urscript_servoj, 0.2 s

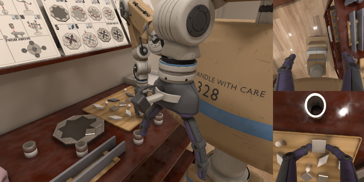R joints 21 121 -123 140 10 -20 54, -41 -474 804, 0 0 -100, 96 27 0, 37, tips 0 -26 146, 0 27 147. L joints 124 -15 -89 87 -84 32 -76, 283 -32 1032, 0 0 -100, 0 -100 0, 126, tips 0 75 146, 0 -74 147. Torso joints 469. Base. Camera 513 140 1276, -59 -70 -40, -77 64 1
servoj([0.3751, 2.1169, -2.1513, 2.4397, 0.1679, -0.3526, 0.9460]) # right
rq_move(181) # right
set_thumb([0.000, -0.026, 0.146]) # right
set_index([0.000, 0.027, 0.147]) # right
servoj([2.1704, -0.2537, -1.5509, 1.5188, -1.4621, 0.5568, -1.3322]) # left
rq_move(0) # left
set_thumb([0.000, 0.075, 0.146]) # left
set_index([0.000, -0.074, 0.147]) # left
set_torso([0.469])
set_base([0.000, 0.000, 0.0000])

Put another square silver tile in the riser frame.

servoj([0.3096, 2.1812, -1.9870, 2.4569, 0.0707, -0.3052, 1.1050]) # right
rq_move(211) # right
set_thumb([0.000, -0.019, 0.144]) # right
set_index([0.000, 0.017, 0.144]) # right
servoj([2.1703, -0.2541, -1.5515, 1.5177, -1.4618, 0.5570, -1.3330]) # left
set_base([0.000, 0.000, -0.0004])
